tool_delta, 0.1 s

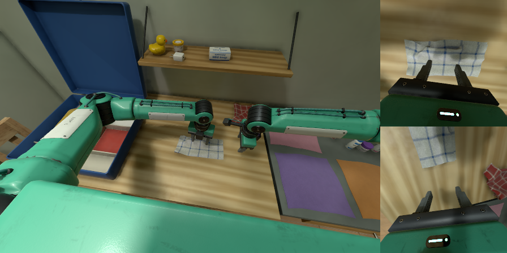R 228 546 334, 3 99 17, 15 -17 97, 60. L 49 593 377, -1 100 2, 96 1 -27, 60. Base. Head 9 52. Camera 648, 0 79 62, 100 0 0

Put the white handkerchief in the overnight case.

R500500500 L500502507500498487500 E499500
